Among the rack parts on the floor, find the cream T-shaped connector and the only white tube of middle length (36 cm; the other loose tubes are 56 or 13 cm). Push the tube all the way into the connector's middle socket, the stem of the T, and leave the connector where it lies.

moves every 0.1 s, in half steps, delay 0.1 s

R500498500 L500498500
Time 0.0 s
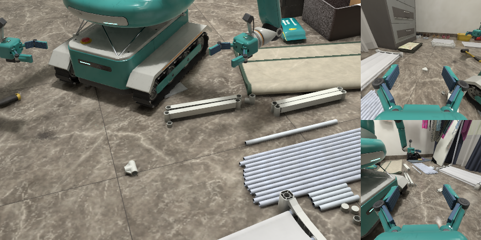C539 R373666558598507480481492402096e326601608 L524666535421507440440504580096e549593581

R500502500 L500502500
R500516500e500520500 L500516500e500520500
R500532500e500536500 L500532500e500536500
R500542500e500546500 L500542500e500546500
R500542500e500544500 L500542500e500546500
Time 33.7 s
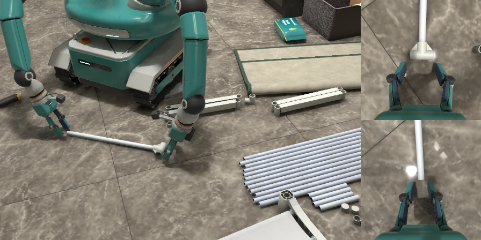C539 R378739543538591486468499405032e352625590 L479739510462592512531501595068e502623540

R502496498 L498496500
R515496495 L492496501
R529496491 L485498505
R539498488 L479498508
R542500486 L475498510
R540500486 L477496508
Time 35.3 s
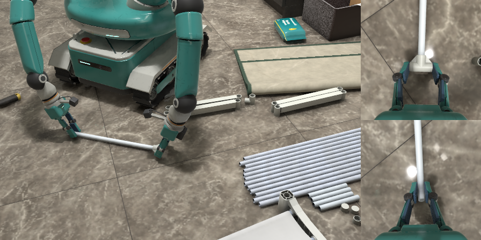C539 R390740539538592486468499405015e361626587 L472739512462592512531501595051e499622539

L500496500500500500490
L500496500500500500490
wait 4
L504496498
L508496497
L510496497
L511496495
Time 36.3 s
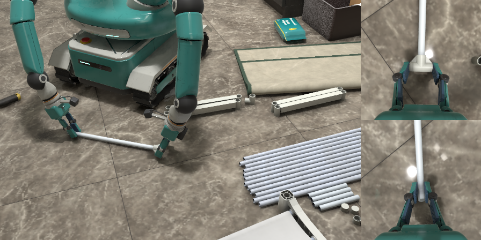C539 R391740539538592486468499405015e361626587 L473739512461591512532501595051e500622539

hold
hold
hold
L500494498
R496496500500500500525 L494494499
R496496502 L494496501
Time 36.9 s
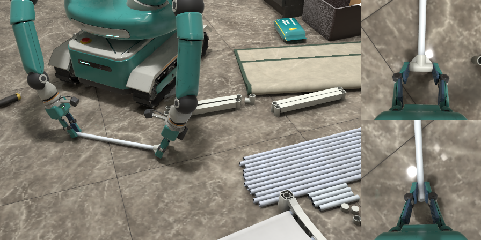C539 R390740539538591486468499405015e361627587 L472739512462592512532501595051e499622539

R498494502500500500535
R498492500
R496486500500500500532 L500496500
R487466505
R479442512498500502519 L500492500
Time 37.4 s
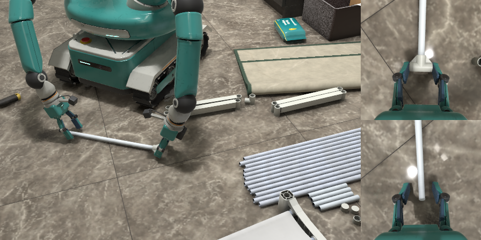C539 R389737540538591487468499405059e359623587 L472739512462592512532501595051e499622539

R472422523 L496474498500496500500
R470412535500500500516 L491454493500492500500
R474416542 L482446482500482500500
R480430544 L469450473500470502500
R486448539 L459464466500466502500
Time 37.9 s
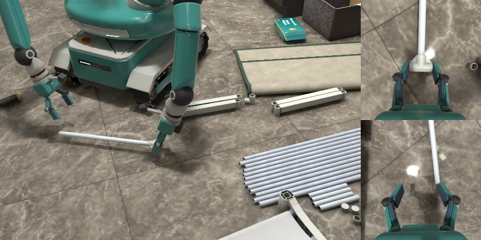C539 R382718548538591485468498405080e351604590 L469731510461592508522501598051e499615538

R491462529 L452478459500466502500
R496478518 L450494457500466502500
L450504455498464502500
L454514457498464502500
L460522460498466502500
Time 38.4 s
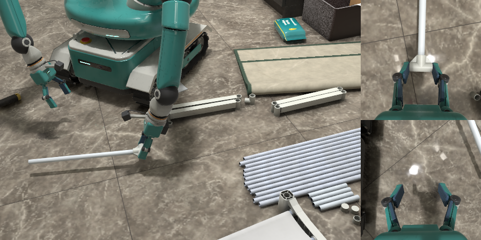C539 R381712553538591486468498405080e348595594 L456729499460591495489501599051e492612536

L469532467500474502500
L480536474500482500500
L490528483498490500500
L495518489
L499510494
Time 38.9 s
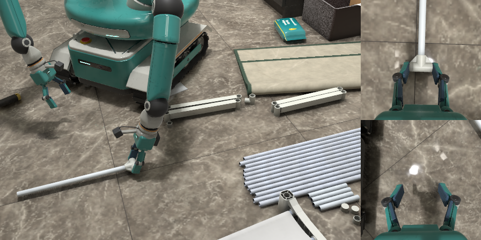C539 R381712553538591486468499405080e348595594 L450737492461591487471501596051e485622536

L500506498
hold
L500498500
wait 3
L500496500500500500520
hold
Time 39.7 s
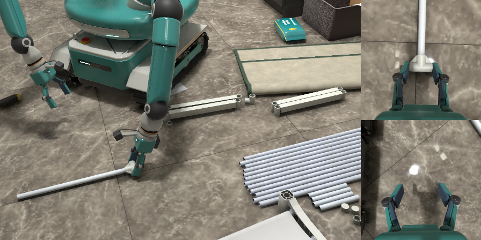C539 R381712553538591486468499405080e348595594 L450739491461591487471502596051e484625536

hold
hold
hold
hold
L500492500
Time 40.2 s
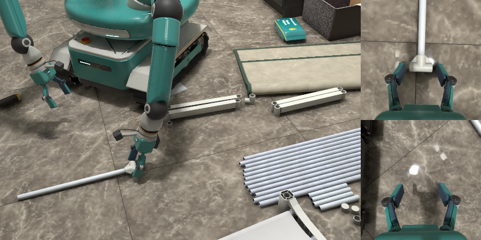C539 R381712553538591486468499405080e348595594 L450739491461591487471502596071e484625536

L500472500
L500446500500500500505
L500424498
L500414500500500500512
L500414500
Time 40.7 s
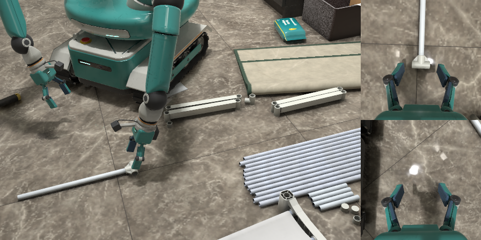C539 R381712553538591486468499405080e348595594 L450725491461591487471502596082e486611535

L500424500500500500504
L500442500
L500456500
L500476500
L500488500
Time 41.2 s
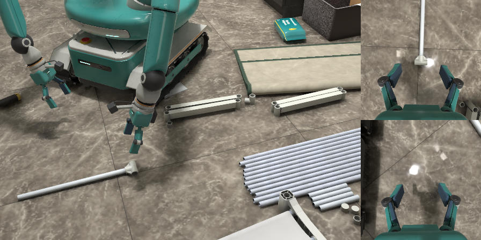C539 R381712553538591486468499405080e348595594 L450712491462591486471502596086e487599537

hold
hold
L500498500
hold
hold
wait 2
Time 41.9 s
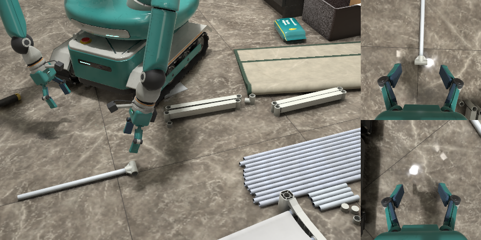C539 R381712553538591486468499405080e348595594 L450712491461591487471502596086e487599537

hold
hold
hold
hold
hold
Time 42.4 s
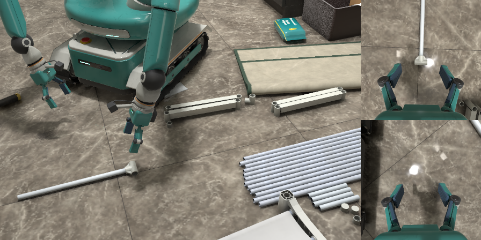C539 R381712553538591486468499405080e348595594 L450712491461591487471502596086e487599537

done
